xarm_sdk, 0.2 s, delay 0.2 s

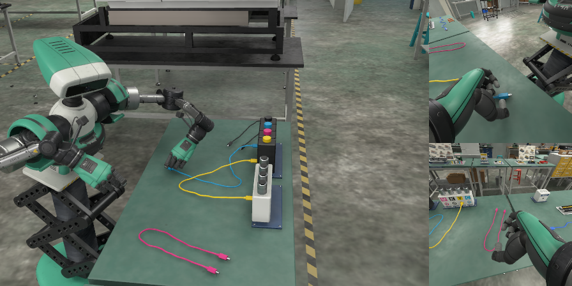R 492 -294 1045, 11 53 -84, 98 -21 0, 19, tips 17 23 106, 17 71 107, 6 44 74, -10 41 66, -22 39 60. L 410 140 843, -50 1 -86, 1 100 0, 18, tips 17 -23 107, 17 -70 107, 6 -44 75, -10 -40 66, -22 -39 60. Base. Camera 1214 -1145 1754, -37 80 -48, 91 41 -3
right.set_servo_cartesian([491.6, -293.8, 1045.4, -179.8, -32.9, 77.8])
right.set_gripper_position(167)
right.move_thumb(16.8, 23.4, 106.5)
right.move_index(16.9, 70.6, 107.3)
right.move_middle(5.8, 44.0, 74.3)
right.move_ring(-9.8, 40.5, 66.0)
right.move_little(-21.6, 38.9, 60.0)
left.set_servo_cartesian([409.7, 140.1, 843.1, 179.9, -30.2, 179.2])
left.set_gripper_position(163)
left.move_thumb(16.6, -23.4, 106.6)
left.move_index(17.1, -69.9, 107.2)
left.move_middle(6.1, -43.6, 74.6)
left.move_ring(-9.6, -40.3, 66.3)
left.move_little(-21.6, -39.5, 59.9)
base.move(0.0, 0.0, 0.0)

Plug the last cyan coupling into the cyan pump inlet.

right.set_servo_cartesian([491.5, -293.8, 1045.4, -179.8, -32.9, 77.8])
right.move_thumb(17.5, 23.6, 106.0)
right.move_index(17.2, 70.7, 107.5)
right.move_middle(5.7, 44.0, 74.4)
right.move_little(-21.4, 38.9, 60.1)
left.set_servo_cartesian([409.6, 138.5, 841.4, 179.9, -30.0, 179.2])
left.move_thumb(16.7, -23.3, 106.6)
left.move_middle(6.1, -43.7, 74.7)
left.move_ring(-9.7, -39.6, 65.8)
left.move_little(-21.3, -39.6, 59.6)
base.move(0.0, -0.2, 0.0)
